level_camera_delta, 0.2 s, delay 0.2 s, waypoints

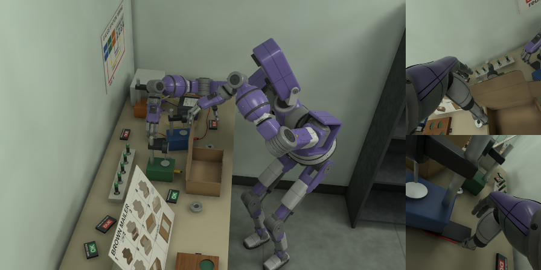R -162 1353 1712, -1 100 -1, -7 -1 -100, 65, tips 15 7 124, 21 87 125, 4 87 125, -13 87 121. L 59 1081 1465, -10 99 -4, 98 11 19, 96, tips 15 12 123, 21 -106 124, 4 -106 125, -13 -107 122. Base. Camera 1425, 3 62 78, 100 -5 0

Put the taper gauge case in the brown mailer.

R497556501500478500499t500501500i500499500m500499500r500500500 L499500500 B500500500
